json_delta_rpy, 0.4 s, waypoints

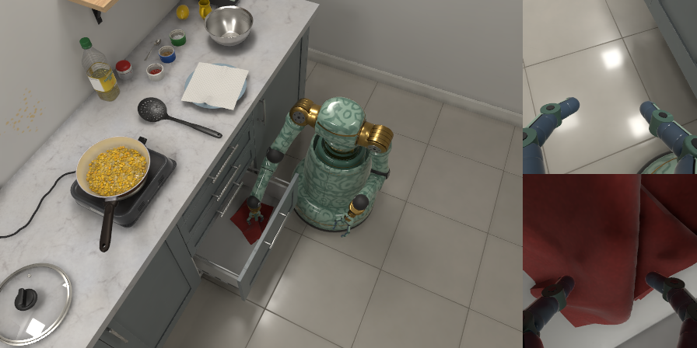R 434 -261 221, 12 6 -99, -67 74 -4, 46, tips 0 -29 97, 0 29 97. L 417 151 465, 60 -25 -76, -39 -92 0, 40, tips 0 25 97, 0 -25 97. Camera 1258 266 2193, -47 -27 -84, -45 89 -3

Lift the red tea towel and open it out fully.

{"right": {"position": {"x": 0.1, "y": 0.3, "z": -15.2}, "rotation": {"roll": -0.1, "pitch": 0.0, "yaw": -0.1}, "grip": 0.44, "thumb": {"thumb_x": 0.0, "thumb_y": 5.0, "thumb_z": 0.0}, "index": {"index_x": 0.0, "index_y": -5.0, "index_z": 0.0}}, "left": {"position": {"x": -0.1, "y": 0.0, "z": 0.1}, "thumb": {"thumb_x": 0.0, "thumb_y": 0.1, "thumb_z": 0.0}, "index": {"index_x": 0.0, "index_y": -0.1, "index_z": -0.1}}}
